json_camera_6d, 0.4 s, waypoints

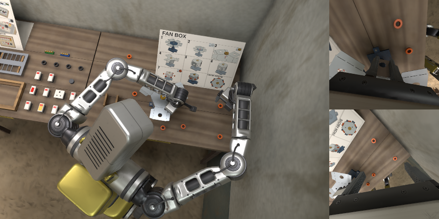R 285 -5 1189, -4 32 95, 74 65 -19, 110. L 40 -8 1333, -12 25 96, -63 73 -27, 28. Base. Camera 1353, 4 -32 -95
{"right": {"position": [0.285, -0.005, 1.189], "rotation": [0.676, -0.688, 0.263, 0.736, 0.650, -0.190], "gripper": 0.110}, "left": {"position": [0.040, -0.008, 1.333], "rotation": [0.767, 0.639, -0.064, -0.630, 0.729, -0.268], "gripper": 0.028}, "base": [0.000, 0.000, 0.000]}

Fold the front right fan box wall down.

{"right": {"position": [0.283, -0.006, 1.189], "rotation": [0.676, -0.688, 0.262, 0.736, 0.649, -0.192], "gripper": 0.110}, "left": {"position": [0.040, -0.012, 1.331], "rotation": [0.764, 0.644, -0.042, -0.630, 0.729, -0.269], "gripper": 0.028}, "base": [0.000, 0.000, 0.001]}
